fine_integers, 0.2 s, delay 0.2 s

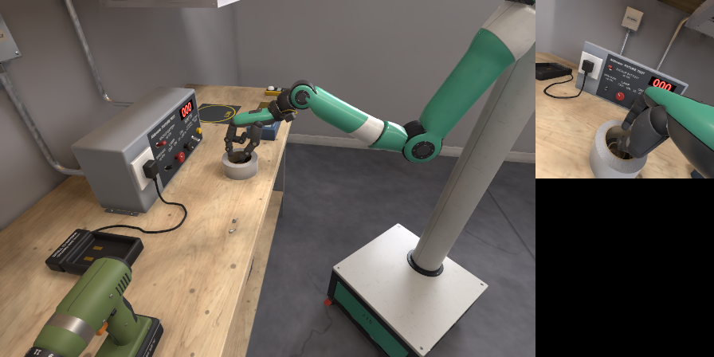R 601 -415 963, 36 -7 -93, 66 -69 30, 6, tips 22 40 153, 23 77 155, 9 55 84. Camera 935 260 1428, -44 -66 -60, -83 56 -1
60122,-41534,96315,26740,11273,4578,562,2183,4006,15318,2344,7727,15499,882,5488,8410

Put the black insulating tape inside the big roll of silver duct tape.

60111,-41540,99553,26748,11283,4577,579,2195,3985,15322,2283,7705,15491,882,5488,8781
